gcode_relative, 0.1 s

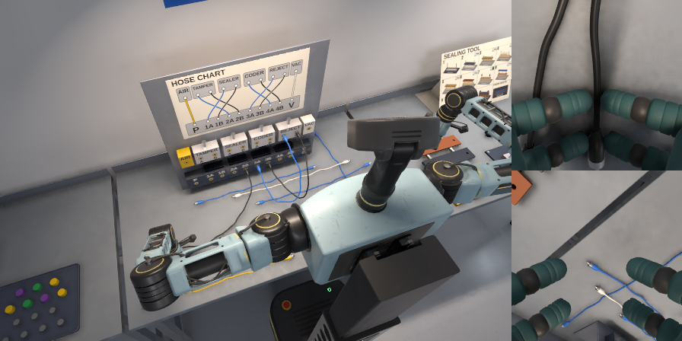R 331 -458 222, 10 12 -99, -77 64 0, 40, tips 19 -28 112, 19 28 113, -19 28 112, -19 -28 113. L 275 518 -8, 0 -2 -100, -98 -21 0, 5, tips 19 10 109, 19 -11 109, -19 -13 108, -19 13 108. Base. Camera -235 347 1115, 58 -16 -80, -31 -95 -4

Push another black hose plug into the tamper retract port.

T1 G91 G1 X0.0 Y0.0 Z0.0 A0.0 B0.0 C0.0 S40.5
T2 G91 G1 X0.0 Y0.0 Z0.0 A0.0 B0.0 C0.0 S0.0
T2 M100 (thumb) 0.0 -1.5 0.1
T2 M100 (index) 0.0 1.4 0.0
